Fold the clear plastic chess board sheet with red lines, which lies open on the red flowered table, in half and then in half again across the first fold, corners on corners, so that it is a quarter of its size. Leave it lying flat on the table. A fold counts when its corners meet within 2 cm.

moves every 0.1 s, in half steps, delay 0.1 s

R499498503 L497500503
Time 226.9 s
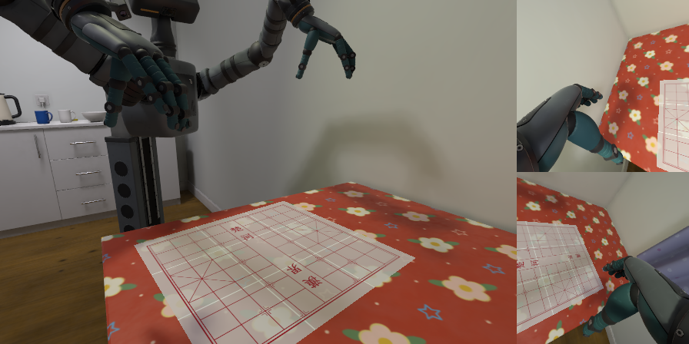C515 R461507346500600500597500475096t515488623i521606624m504606625r487607622l472604602e383450387 L541486426500600500403500525096t515512623i521394624m504394625r487393622l472396602e502465493

R499504503 L499504503
R499516503e503518497 L499516503e498518496
R497532503e503536497 L497532503e498536496
R499544503e503544497 L497546503e501546497
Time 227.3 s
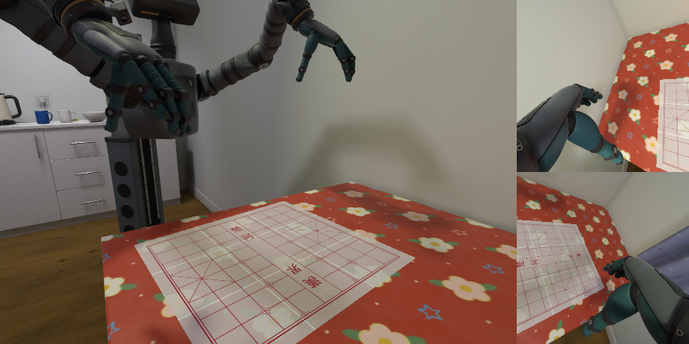C515 R461510346500600500597500475096t515488623i521606624m504606625r487607622l472604602e383451387 L541489426500600500403500525096t515512623i521394624m504394625r487393622l472396602e502467493

R499548503e503544497 L499550503e502546499
R499548503e503544497 L499548503e501546497
R499542503e503544497 L497542503e500544496
R497540503e501542497 L497538503e498542496
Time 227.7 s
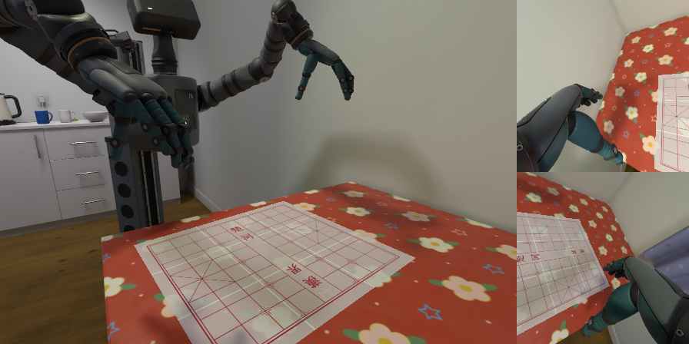C515 R461521346500600500597500475096t515488623i521606624m504606625r487607622l472604602e383461386 L541500426500600500403500525096t515512623i521394624m504394625r487393622l472396602e503477493

R496534502e501540497 L499534503e498536495
R498522501e502536499 L499522503e494530492
hold
L496500502
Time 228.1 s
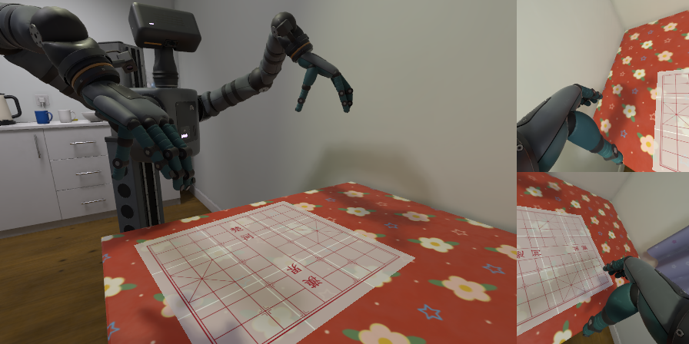C515 R461528346500600500597500475096t515488623i521606624m504606625r487607622l472604602e383470387 L541507426500600500403500525096t515512623i521394624m504394625r487393622l472396602e502486493

hold
hold
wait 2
Ri499500500m500490500r500497501
Ri497500500m500466493r500476499l501488505
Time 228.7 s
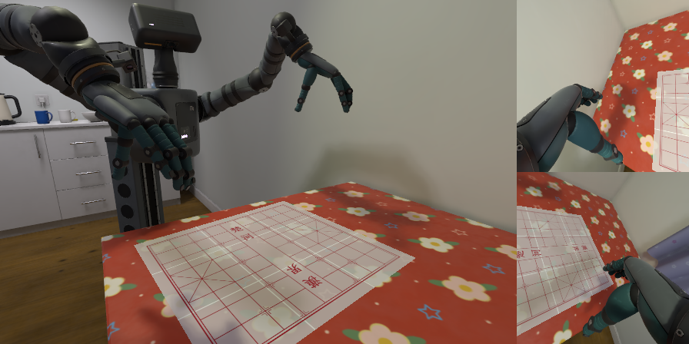C515 R461527346500600500597500475096t515488623i521606624m504606625r487607622l472604602e383470387 L540506426500600500403500525096t515512623i521394624m504394625r487393622l472396602e502486493

Ri495500500m501446471r501442481l505457504
Ri495500500m502452457r502441455l507438480
Rm501475463r503464451l505452456
Rl503480459
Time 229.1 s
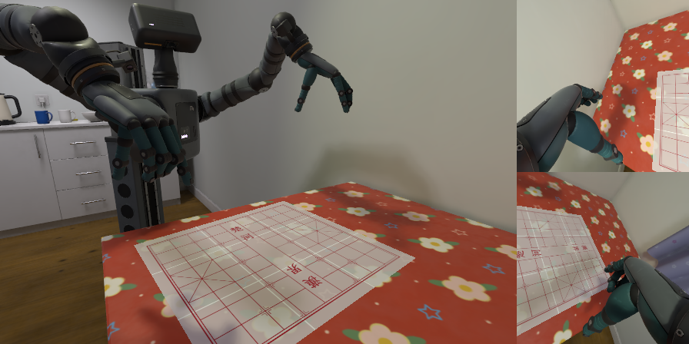C515 R461527346500600500597500475075t515488623i516605624m505551597r489549601l476558604e383470387 L540506426500600500403500525096t515512623i521394624m504394625r487393622l472396602e502486493

Rm501498493
Rm501500495r500500497l500501492
Rm500500496r500500498
Rr500500498
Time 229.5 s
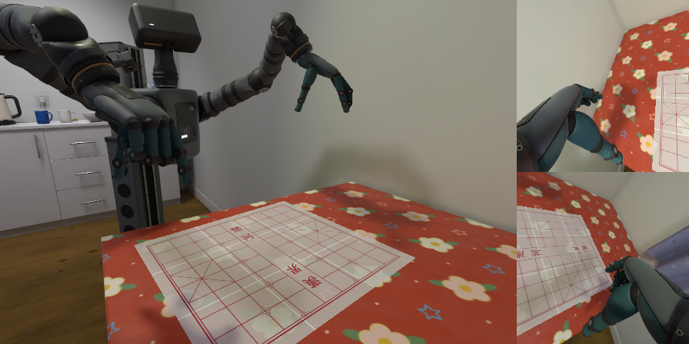C515 R461527346500600500597500475072t515488623i515605624m506543577r490539570l479538562e383470387 L540506426500600500403500525096t515512623i521394624m504394625r487393622l472396602e502486493

Rr500500498
Rr500500498
Lt501500500i500499500
Rr500501499 Lt524485503i501491496m500495499r500499500
Rr500501499 Lt552455494i503480490m500483497r499490497l499497498
Lt557427475i505465476m500470490r498479491l496495496
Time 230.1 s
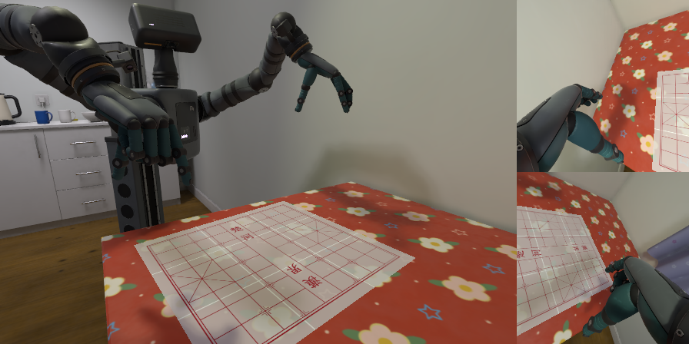C515 R461527346500600500597500475072t515488623i515605624m506544575r490539567l478539560e383470387 L540506426500600500403500525096t522509624i521393624m504393625r487393622l472396602e502486493

Lt527413457i505469475m500463481r496475486l491488490
Lt492428459i503484484m500473482r496475482l489482483
Li501495494r497485487
Lt483483491i500499498m501495494r499491490l496493492
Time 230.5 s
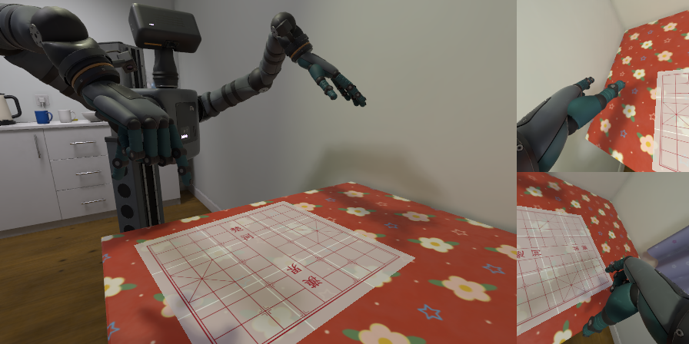C515 R461527346500600500597500475072t515488623i515605624m506544575r490540566l478539560e383470387 L540506426500600500403500525045t575415585i527358599m504352608r484364607l464385595e502486493

Lt490493497i500499499l499497496
hold
hold
hold
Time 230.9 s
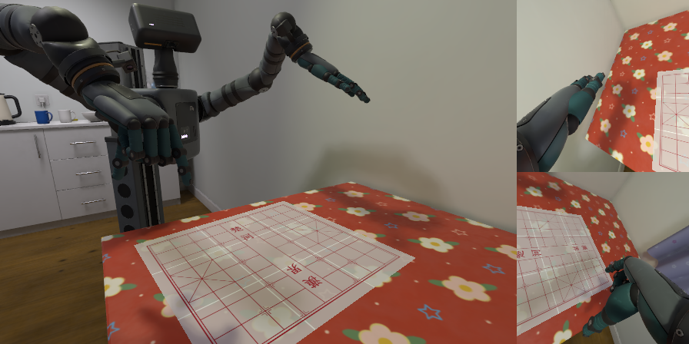C515 R461527346500600500597500475072t515488623i515605624m506544575r490540566l478539560e383470387 L540506426500600500403500525030t557397575i527357597m505347602r483356597l461379588e502486493

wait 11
R502500504499500498500
R505500506502498495500
R511500510505496491500e501508493
R518500511505496487500e502508490
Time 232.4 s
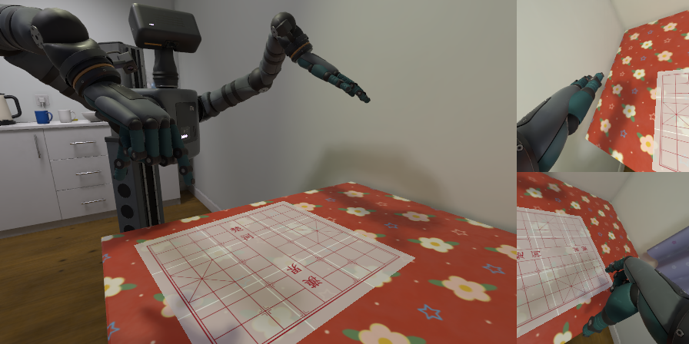C515 R462528346502600501597499475072t515488623i515605624m506544575r490540566l478539560e382471386 L540506426500600500403500525029t556396575i527357597m505347602r483355597l461379588e502486493

R526500514505496482500e499512487
R532500518507494477500e498518486
R535498519508494474500e499522483
R539496517509496472500e498524481
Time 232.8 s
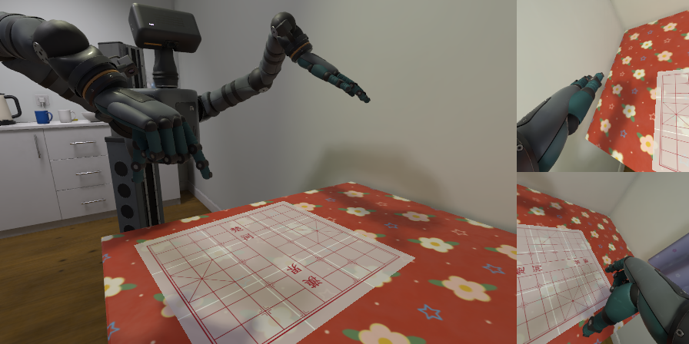C515 R468528349515599505597487479072t515488623i515605624m506544575r490540566l478539560e382473384 L540507426500600500403500525029t556396575i527357597m505347602r483355597l461379588e502486493

R543494518509498467500e499526478
R544492515510500465500e501530478
R544492510510504465500e503534477
R545492506511510466500e504538474
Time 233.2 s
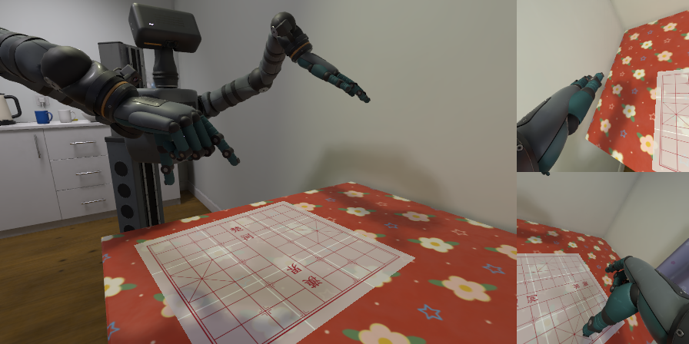C515 R479527352538592513591465479072t515488623i515605624m506544575r490540566l478539560e381479380 L540506426500600500403500525029t556396575i527357597m505347602r483355597l461379588e502486493

R543494498510514469500e505536473
R538496487507518473500e508536474
R530502473505524478500e510534478
R520508458502532486500
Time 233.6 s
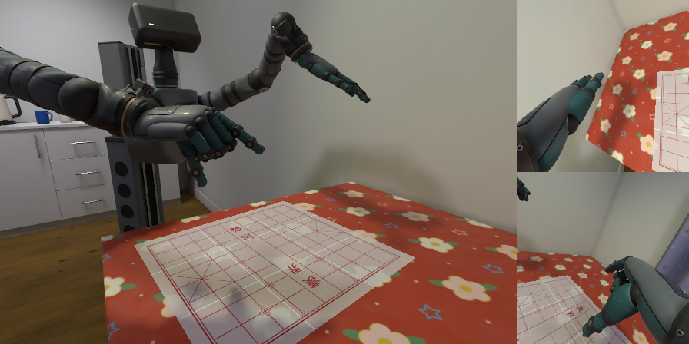C515 R489525351560579514578447467072t515488623i515605624m506544575r490540566l478539560e382486375 L540506426500600500403500525029t556396575i527357597m505347602r483355597l461379588e502486493

R507516439496536495500
R493524428494538505500e510524484
R479536426494540516500e509520487
R467550432495536528500e508522488
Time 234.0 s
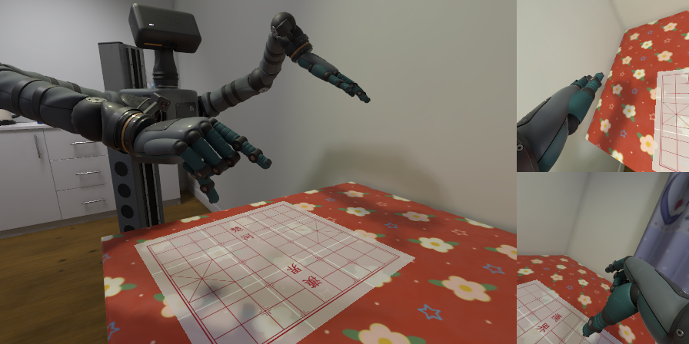C515 R491529337564576496564443448072t515488623i515605624m506544575r490540566l478539560e383492372 L540506426500600500403500525029t556396575i527357597m505347602r483355597l461379588e502486493

R457562445499530536500e506524489
R450572463505524544500e510520489
R447574485509514549500e510520489
R449570504512500550500e512522488
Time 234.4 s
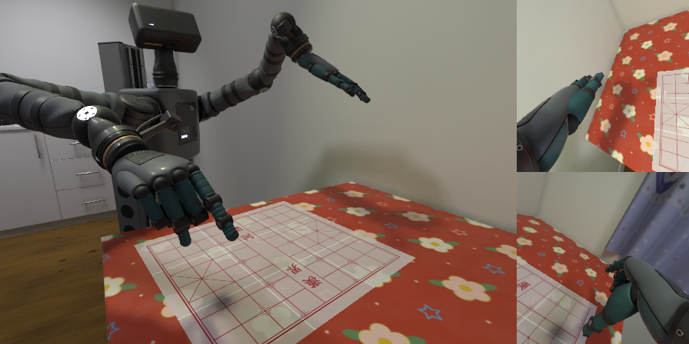C515 R481544324539591484563461433072t515488623i515605624m506544575r490540566l478539560e384497370 L540507426500600500403500525029t556396575i527357597m505347602r483355597l461379588e502486493

R454560515512488550500e512520488
R463544519510480546500e518516487
R472528520509472540500e520516486
R480516518507464534500e520518486
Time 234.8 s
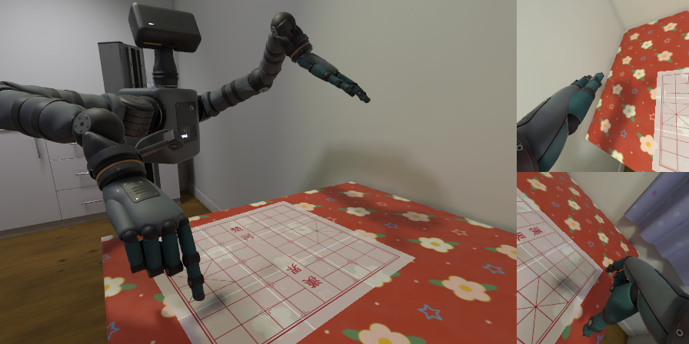C515 R470557327504600494576493436072t515488623i515605624m506544575r490540566l478539560e386501368 L540507426500600500403500525029t556396575i527357597m505347602r483355597l461379588e502486493

R483506516504460529500e517518488
R488500517504456522500e519516489
R493496519505454520500e521514488
R494494520506454517500e522510490
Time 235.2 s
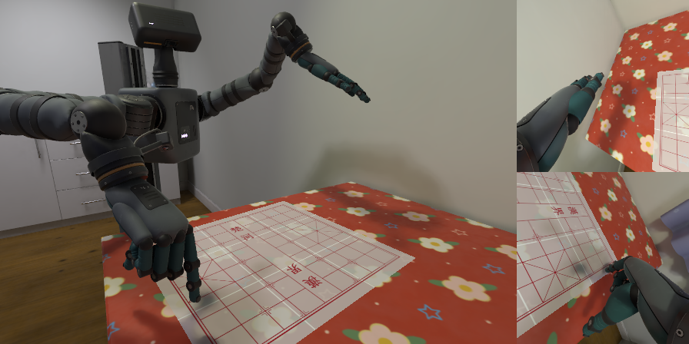C515 R466560330483599497591514462072t515488623i515605624m506544575r490540566l478539560e390504365 L540507426500600500403500525029t556396575i527357597m505347602r483355597l461379588e502486493

R497488521505454511500e520508491
R497488521506452508500e518512492
R498484521507454506500e520510491
R498486521506456504500e518510492
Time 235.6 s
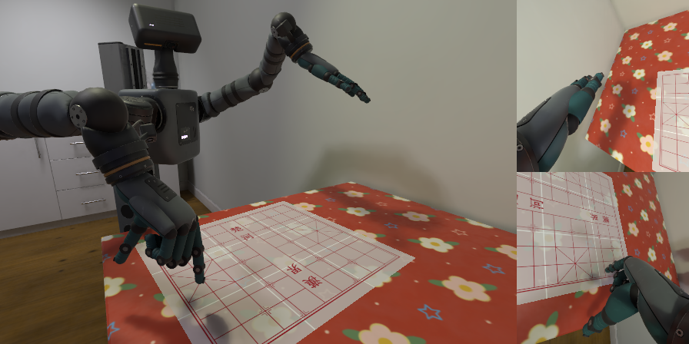C515 R465558335475597494597525497072t515488623i515605624m506544575r490540566l478539560e394506363 L540506426500600500403500525029t556396575i527357597m505347602r483355597l461379588e502486493

R501486522506458499500
R502484519505460498500
R501484517505462496500
R503484516505466496500
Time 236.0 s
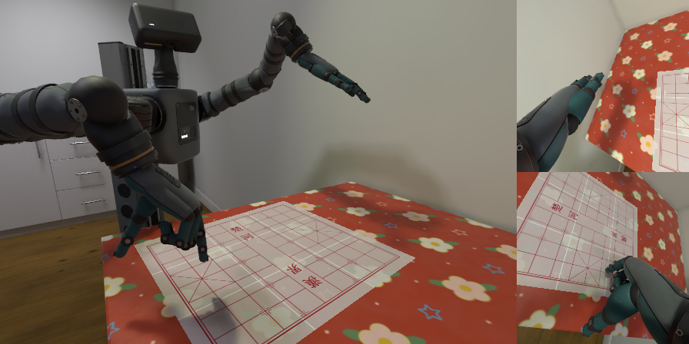C515 R465555339477597491592525530072t515488623i515605624m506544575r490540566l478539560e397508362 L540506426500600500403500525029t556396575i527357597m505347602r483355597l461379588e502486493

R502486514505472496500
R501488513505476496500
R501490511503480497500
R502492508503486497500
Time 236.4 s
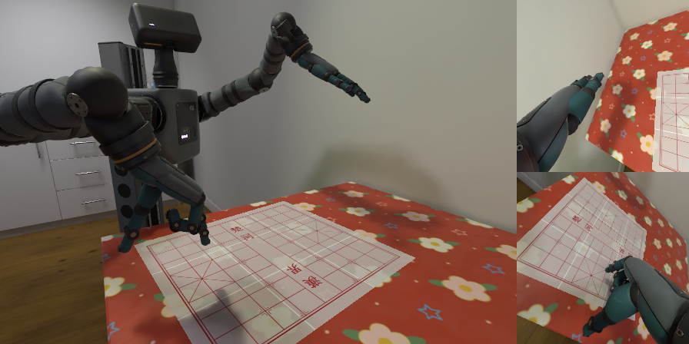C515 R466552342483598490583520551072t515488623i515605624m506544575r490540566l478539560e399508361 L540506426500600500403500525029t556396575i527357597m505347602r483355597l461379588e502486493

R501494506501490497500
hold
R499498503500498500500
hold
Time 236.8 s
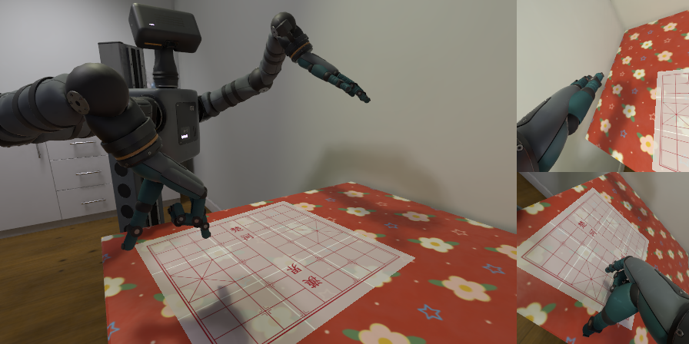C515 R467551342486598490579518558072t515488623i515605624m506544575r490540566l478539560e400508361 L540506426500600500403500525029t556396575i527357597m505347602r483355597l461379588e502486493

hold
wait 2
R497498503
hold
R497498503
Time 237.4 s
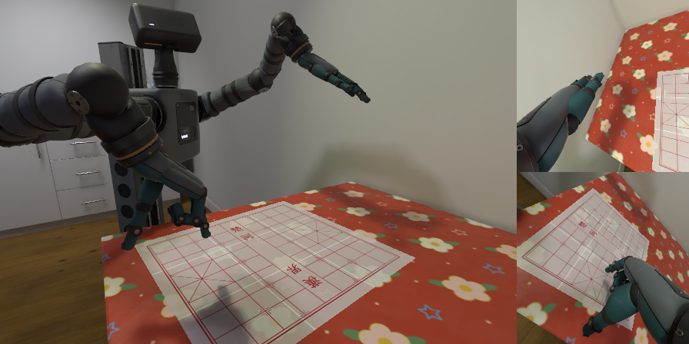C515 R466551343486598490579518559072t515488623i515605624m506544575r490540566l478539560e400508361 L540506426500600500403500525029t556396575i527357597m505347602r483355597l461379588e502486493

hold
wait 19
R499528503t500501500i500496501 L491518519495514498500
R500558504t500506502i500488502 L484538536491528495500
R500566504499500498500t500511501i500483501 L481544546490532493500
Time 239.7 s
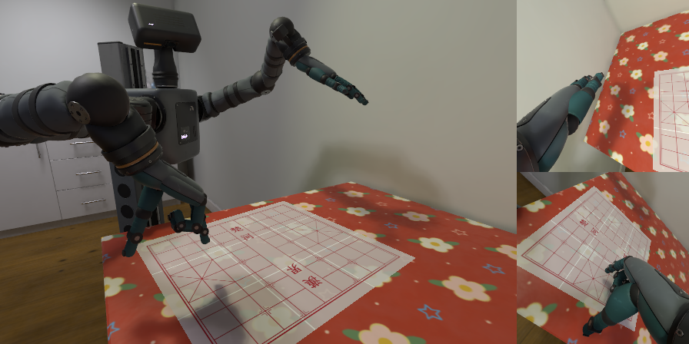C515 R466555343485598490579518559069t515489623i515603624m506544575r490540566l478539560e399508361 L539509428501600498405502533029t556396575i527357597m505347602r483355597l461379588e504488496

R499560503t500515501i500486501 L480542542490532493500
R496548502i500496500 L477544541491532495500
R498536501t500510500i500496500 L479544540491534495500
R499518503t500501500i500495500m500500499l501500499 L481544540489534496500
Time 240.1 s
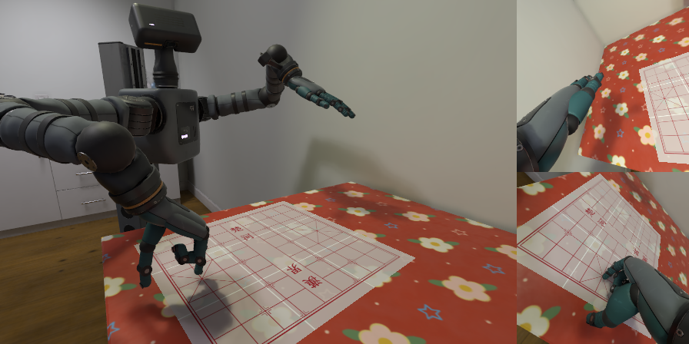C515 R466568343486598490579517559047t515504625i515588626m506544575r490540566l478539560e399508361 L535519437505599490417510555029t556396575i527357597m505347602r483355597l461379588e510499516

R499504503t500501500i500499500m501500500 L481544540489532496500
Ri500499500 L480542542491532495500e486542575
Rt500505500i500496500m500500499r500500499 L480544542491532495500
Rt500510500i501491500m500500497r500500497l500500498 L481544540491532495500
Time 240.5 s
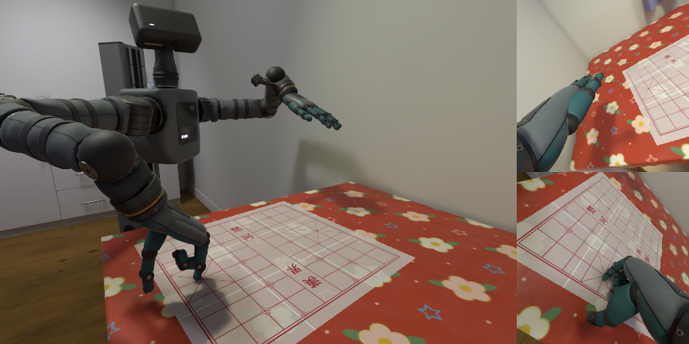C515 R466569343486599490579517559043t515506625i515584626m507544574r490540566l479539559e399509361 L531529446505598481434518573029t556396575i527357597m505347602r483355597l461379588e509511533

Rt500512499i501489499l500500497 L483544539491532495500
Rt500499500i500504500m500500501r500500501l500500501 L483542539491532495500
Rl500500502 L481542540489532496500
L482544541489532494500
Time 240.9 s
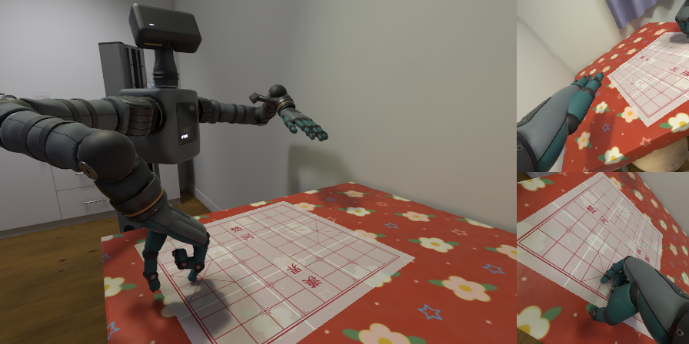C515 R466569343486599490579517559033t515514625i516579626m507544573r490540565l479539558e399509361 L527539454503596473455526585029t556396575i527357597m505347602r483355597l461379588e502520548

L483546541490532493500
Ri500502500 L483544539491532495500
Ri500501500 L483544539491532495500
L483544541490534493500
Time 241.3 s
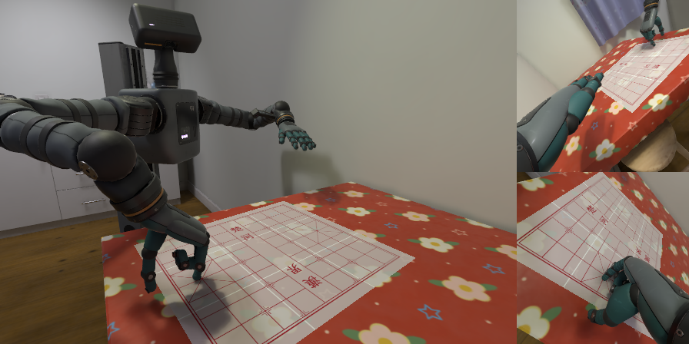C515 R466569343486599490579517559039t515510625i515584626m506544574r490540566l479539559e399509361 L523549462500594465478534591029t556396575i527357597m505347602r483355597l461379588e493526559

L482544541490534493500
L481544540490532493500
L483544539492534493500
L483544539492534493500
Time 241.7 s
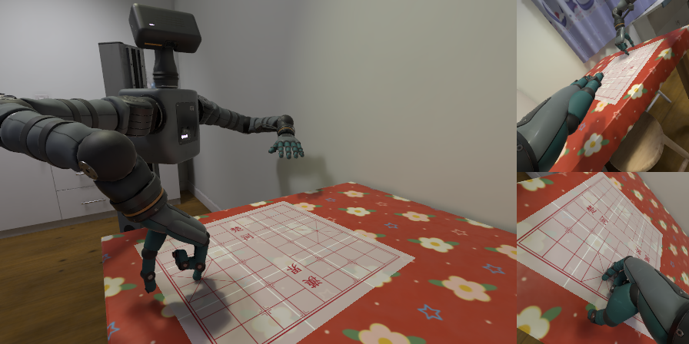C515 R466569343486599490579517559039t515509625i515584626m506544574r490540566l479539559e399509361 L519559470494591458503542591029t556396575i527357597m505347602r483355597l461379588e486531564

L484542536491530495500
L488526523495518498500
L497508508499508498500
L498500501
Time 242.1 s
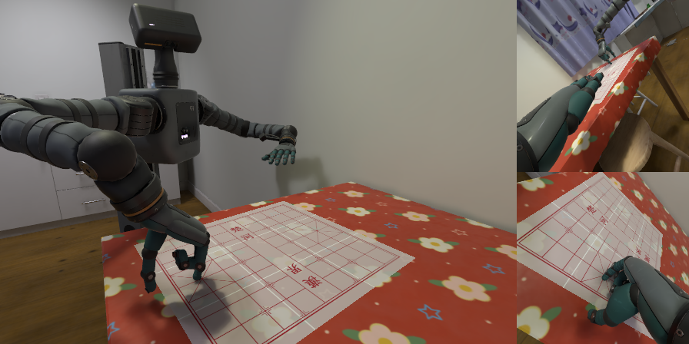C515 R466569343486599490579517559039t515509625i515584626m506544574r490540566l479539559e399509361 L517566476489589455520546586029t556396575i527357597m505347602r483355597l461379588e484535564

hold
hold
R498504501
R498506501
R498506501
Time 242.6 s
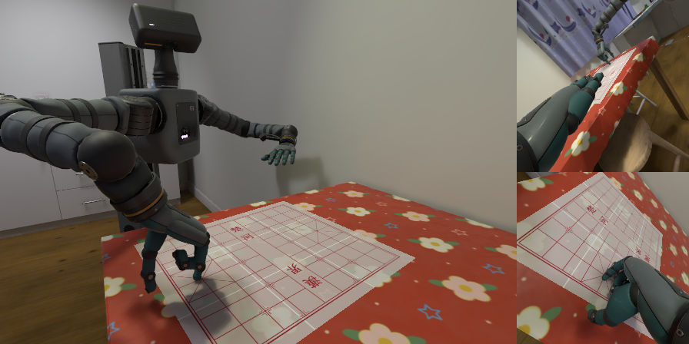C515 R467569343487599490579517559039t515509625i515584626m506544574r490540566l479539559e399509361 L517565476489589456521546586029t556396575i527357597m505347602r483355597l461379588e484535564

Ri499501500
R498506501
hold
R496506500i499502500
R480506496499502503500
R463506491499504503500i500503500
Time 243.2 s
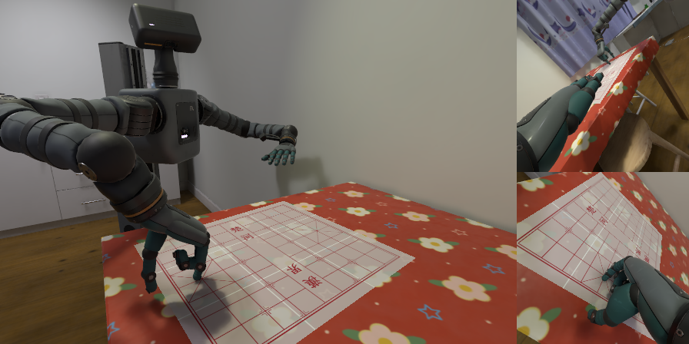C515 R467570343487599490579516559039t515509625i515583625m506544574r490540566l479539559e399509361 L517566476489589456521546586029t556396575i527357597m505347602r483355597l461379588e484535564

R444506488499506503500
R430506486499508503500i501496500
R425506486499508503500i501495500e455494521
R427506485499506503500i502494500
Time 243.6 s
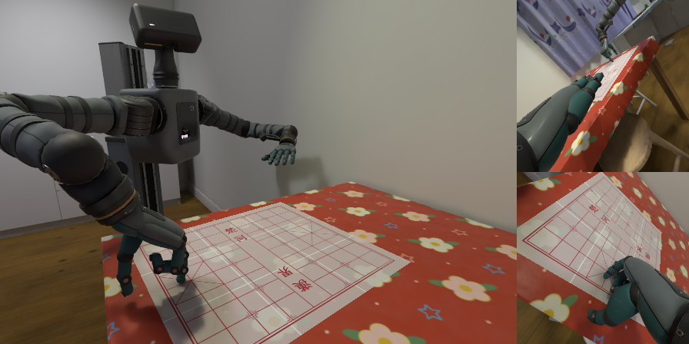C515 R456569341487599491582516555042t515509625i514589625m506544574r490540566l479539559e392506364 L517566476489589456521546586029t556396575i527357597m505347602r483355597l461379588e484535564

R431506488499506503500i502494500
R439506491499506503500i502494501
R461506496i501494501
hold
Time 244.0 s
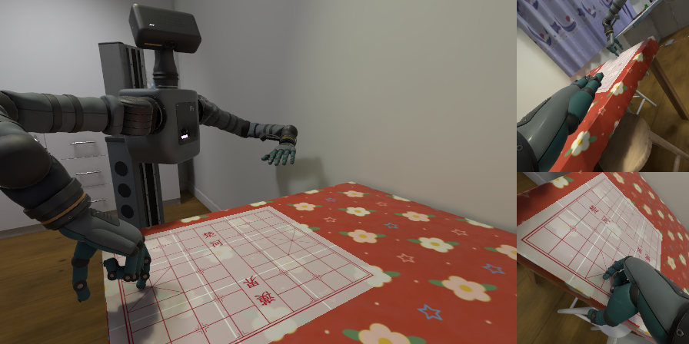C515 R443570338487599491585515550041t515509625i515586625m506544574r490540566l479539559e383505369 L517565476489589456521546586029t556396575i527357597m505347602r483355597l461379588e484535564

R493506499i501494500
R493506499
hold
R485506496
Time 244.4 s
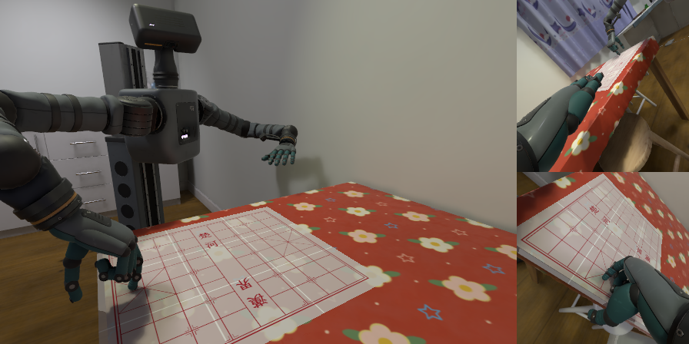C515 R441570338487599492585515550039t515509625i515584625m506544574r490540566l479539559e382505370 L517566476489589456521546586029t556396575i527357597m505347602r483355597l461379588e484535564

R478506490
R474506487i501496501
R474506487
R481504493492500493500
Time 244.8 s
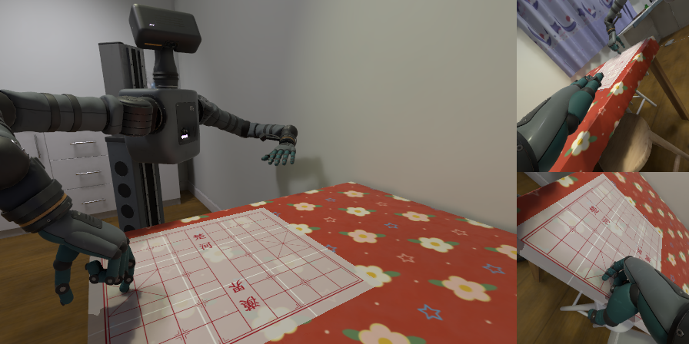C515 R438570337487599492585515550039t515509625i515584625m506544574r490540566l479539559e381505370 L517565476489589456521546586029t556396575i527357597m505347602r483355597l461379588e484535564

R487502500485498481500
R490500502482498475500i500496500
R493498503486498474500
R495498502494500472500i499503500
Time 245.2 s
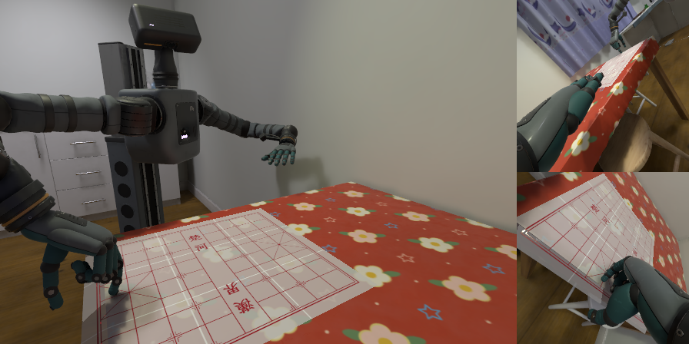C515 R436570335499599483586509550037t515510625i516580626m506544574r490540566l479539559e375505376 L517565476489589456521546587029t556396575i527357597m505347602r483355597l461379588e484535564

R496500500503500472500i499504500
R494502496510500473500
R495504494514500474500
R494506492516500473500
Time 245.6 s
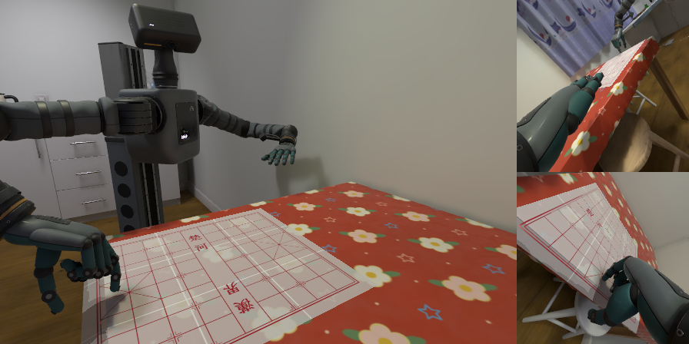C515 R436570335520597484586490550039t515510625i515584626m506544574r490540566l479539559e370511379 L517565476489589456521546587029t556396575i527357597m505347602r483355597l461379588e484535564

R492506493516500473500e509544496
R492506493516500473500e514554496
R495508494516500473500e519556493
R495508494514500474500e523550492
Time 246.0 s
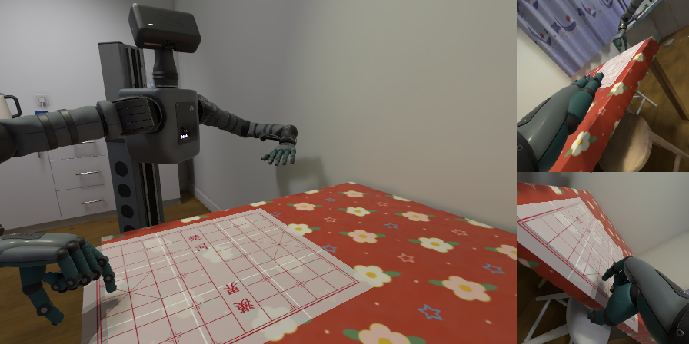C515 R435571333541591495582466547039t515510625i515584626m506544574r490540566l479539559e372521379 L517565476489589456521546587029t556396575i527357597m505347602r483355597l461379588e484535564

R494506496514500474500e524546491
R497504499517500475500e530550493
R501502502517500475500t500502500i500499500
R508502507514500474500t500504500i500496500e530544497
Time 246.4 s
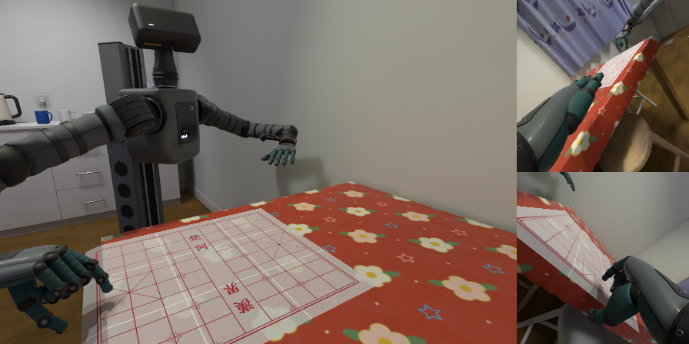C515 R435572333559580506572444541039t515510625i515584626m506544574r490540566l479539559e378533377 L517566476489589456521546587029t556396575i527357597m505347602r483355597l461379588e484535564

R513502509513500476500e529544502
R509500509509498485500t500504500i500496500
Ri500495500
R499498503500500500500t500503500i500494500
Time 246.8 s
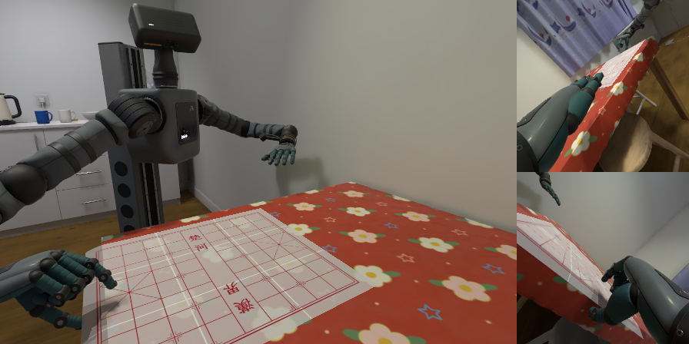C515 R438573334572568513561429536033t515513625i515580626m506544574r490540566l479539559e384541377 L517565476489589456521545587029t556396575i527357597m505347602r483355597l461379588e484535564

Rt500503500i500494500
Rt500504500i500493500
Rt500505500i500493500
Rt500505500i500493500
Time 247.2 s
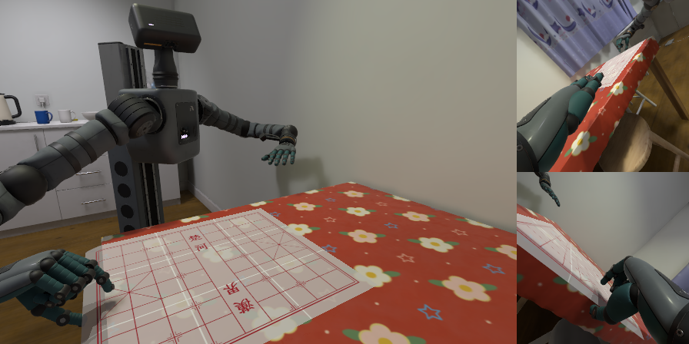C515 R438572334572568513561429536026t515517625i515573626m506544574r490540566l479539559e384541377 L517565476489589456521545587029t556396575i527357597m505347602r483355597l461379588e484535564

Rt499505500i500493500
Rt500505500i501493500
Rt500506500i501493500
Rt500506500i501493500
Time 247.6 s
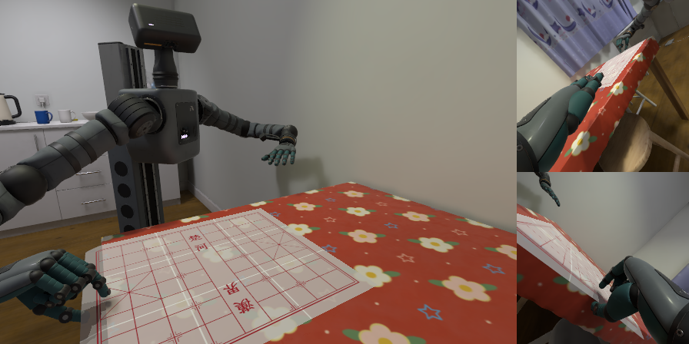C515 R438572334572568513561429536015t515523625i515564626m506544574r490540566l479539559e384541377 L517565476489589456521545587029t556396575i527357597m505347602r483355597l461379588e484535564

Rt500506500i501493500
Rt500506499i501493499
Rt500506500i501493499
Rt500505500i500494499
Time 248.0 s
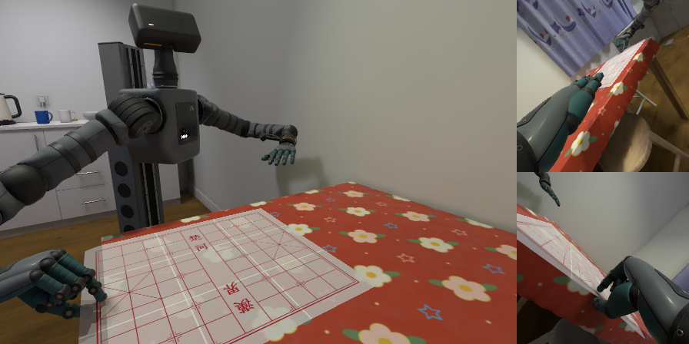C515 R438572334572568513561429536004t515531625i517555626m506544574r490540566l479539559e384541377 L517565476489589456521545587029t556396575i527357597m505347602r483355597l461379588e484535564

Rt500505500
Rt500506500i501495499
Rt500506500
Rt500507499
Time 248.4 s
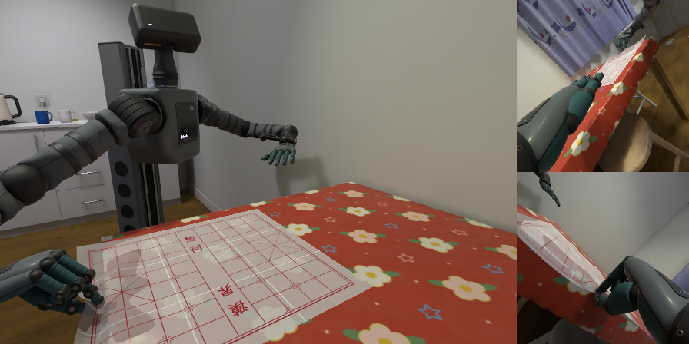C515 R438572334572568513561429536000t515536625i517550625m506544574r490540566l479539559e384541377 L517565476489589456521546587029t556396575i527357597m505347602r483355597l461379588e484535564

Rt500509499i500497499
Rt500507499i500499500
Rt500507498i500496499m500500499r500500499l500500499
Rm500500498r500500498l500501498
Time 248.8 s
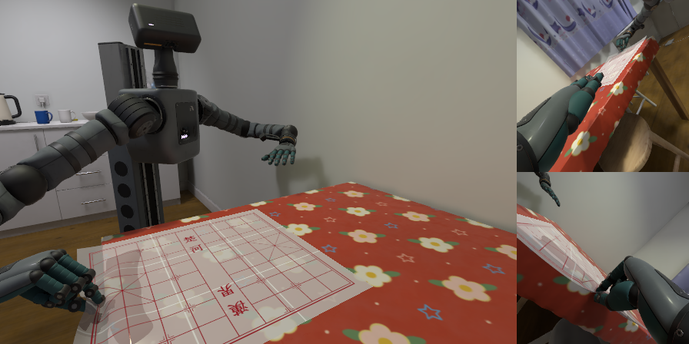C515 R438572334572568513561429536000t515539626i517553626m506544574r490540566l479539559e384541377 L517565476489589456521546587029t556396575i527357597m505347602r483355597l461379588e484535564

Rm500500497
Rr500501498
Rl501500499
hold
